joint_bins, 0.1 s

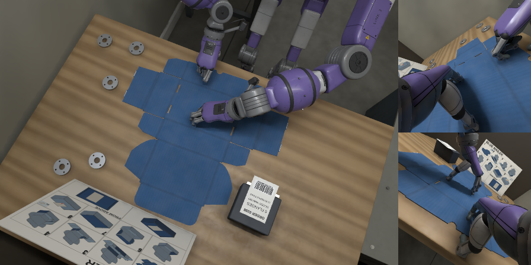R joints -42 129 34 136 16 -61 113, 436 -184 798, 7 0 -100, 100 3 7, 25, tips 16 19 107, 16 74 107, 6 44 74, -10 40 66. L joints 95 5 -67 60 75 -59 -30, 594 -110 814, 2 -2 -100, -29 96 -2, 96, tips 15 13 122, 21 -106 124, 3 -111 124, -12 -107 122. Torso joints 366. Base. Camera 930 -13 1792, -27 -12 -96, -38 92 -1

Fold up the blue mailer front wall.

128 128 128 128 128 128 128 66 128 128 128 128 128 128 128 128 128 128 128 128 128 128 128 128 128 128 128 241 128 128 128 128 128 128 128 130 128 128 128 128 128 128 128 128
